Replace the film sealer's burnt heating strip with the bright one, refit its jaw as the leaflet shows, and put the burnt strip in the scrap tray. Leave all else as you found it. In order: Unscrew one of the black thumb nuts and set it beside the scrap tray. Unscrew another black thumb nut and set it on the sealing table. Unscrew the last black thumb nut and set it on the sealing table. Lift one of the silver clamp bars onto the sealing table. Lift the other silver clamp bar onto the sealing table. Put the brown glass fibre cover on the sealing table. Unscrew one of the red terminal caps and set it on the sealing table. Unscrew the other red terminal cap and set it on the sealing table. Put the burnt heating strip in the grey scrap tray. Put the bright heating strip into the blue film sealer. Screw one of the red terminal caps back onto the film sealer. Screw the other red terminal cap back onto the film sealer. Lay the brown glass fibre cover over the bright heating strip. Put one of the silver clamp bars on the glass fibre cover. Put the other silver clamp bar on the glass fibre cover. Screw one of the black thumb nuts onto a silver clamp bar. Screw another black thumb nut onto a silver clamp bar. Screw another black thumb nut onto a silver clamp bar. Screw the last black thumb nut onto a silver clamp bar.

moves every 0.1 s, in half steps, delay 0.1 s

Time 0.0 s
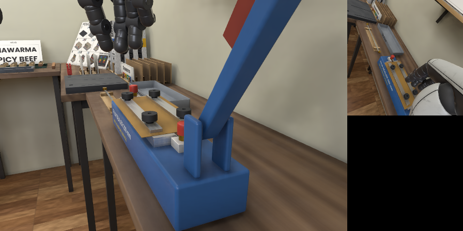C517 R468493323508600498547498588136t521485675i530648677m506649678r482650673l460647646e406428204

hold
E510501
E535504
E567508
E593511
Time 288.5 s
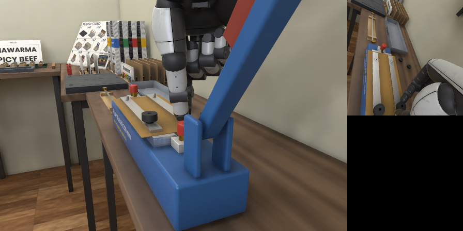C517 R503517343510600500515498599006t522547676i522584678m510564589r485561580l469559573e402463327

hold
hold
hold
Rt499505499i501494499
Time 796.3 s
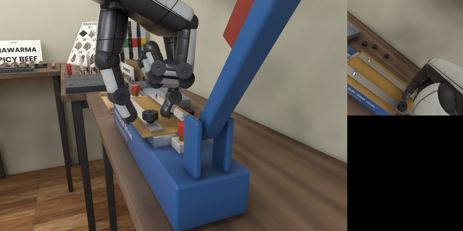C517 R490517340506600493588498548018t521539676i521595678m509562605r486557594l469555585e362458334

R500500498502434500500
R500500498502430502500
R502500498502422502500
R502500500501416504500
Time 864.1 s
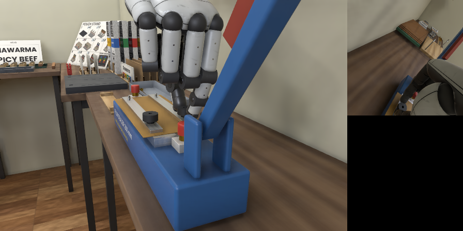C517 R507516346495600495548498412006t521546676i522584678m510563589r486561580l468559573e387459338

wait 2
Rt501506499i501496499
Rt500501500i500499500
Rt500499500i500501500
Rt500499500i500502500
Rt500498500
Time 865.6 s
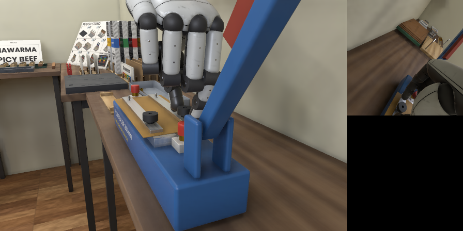C517 R507517346494600495548498412018t521539676i522594678m509562600r486557588l470556580e388459338

R496496499500474500500m500499505r500500503l500500503
R498498498500450500500m500500503r500500503
R498498500502424498500m500500502r500500503l501500502
R496498499502412498500
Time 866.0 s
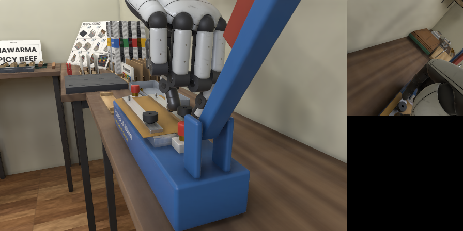C517 R506517346494600493570499429017t521539676i522594678m509562605r486557592l470556583e383458336

R496496497503422496500
R498496498503430496500
R498496500503436496500
R498496500503440496500
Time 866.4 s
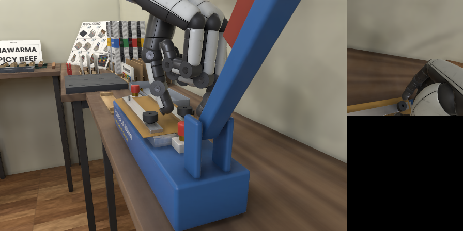C517 R504517346499600492598500479017t521539676i522594678m509561605r486557594l470556584e371458332

R498498498502444498500
R500498498502446498500
R502498498502444498500
R500498500502444498500
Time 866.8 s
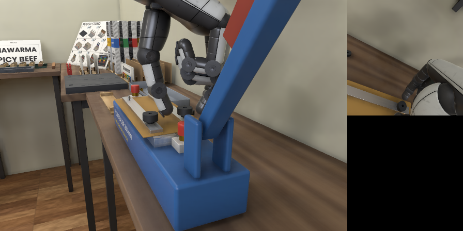C517 R504517345502600492598499521017t521539676i522594678m509561605r486557594l470556584e371458332

R500498498502444498500
R500498498502442500500
R500500500504436501500
R500500500504432501500
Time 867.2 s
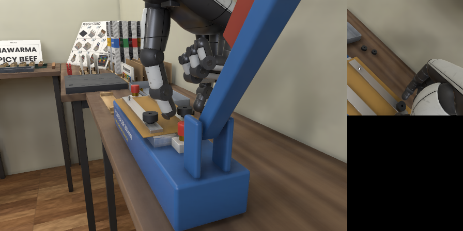C517 R503516344506600494579499561017t521539676i522594678m509561605r486557594l470556584e377458332

R498498500502428502500
R498498500502422502500
R500500498502420502500
R500500498501432504500
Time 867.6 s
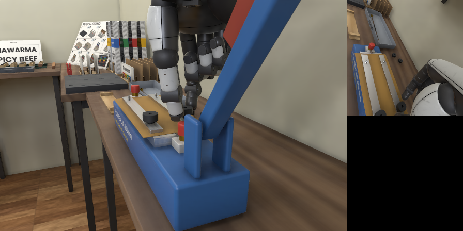C517 R503516343509600498535498594017t521539676i522594678m509561605r486557594l470556584e393460329

R500500500501444504500
R500500502501468504500
hold
hold
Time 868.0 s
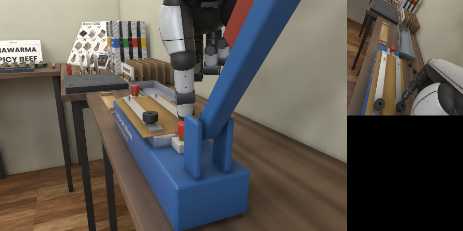C517 R504517342509600501503498600017t521539676i522594678m509561605r486557594l470556584e407465327

hold
hold
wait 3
Rt500505500i500494500
hold
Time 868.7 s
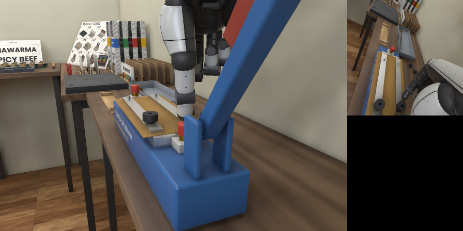C517 R504517343507600501503498600017t521539676i522594678m509561605r486557594l470556584e408466327

Rt500504500i500494500
Rt500504500i501494500
Ri501494500
Rt500504500i500498500
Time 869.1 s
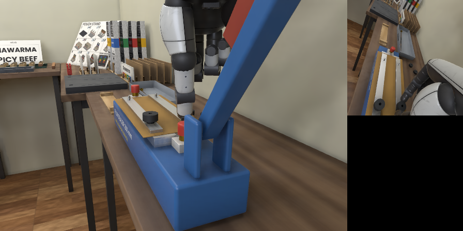C517 R504517343507600502503498600007t522545677i522586679m509562605r486557594l470556584e408466327

Rt500501500i500496499
Rt500505498i501493497m500500498r500500498l500500498
Rt501508497i502489496m500499495r500500496l500500496
Rt501509497r500500496
Rm500500495r500500496l501501496
R496500499i501490497m500500495r500500496l501501497
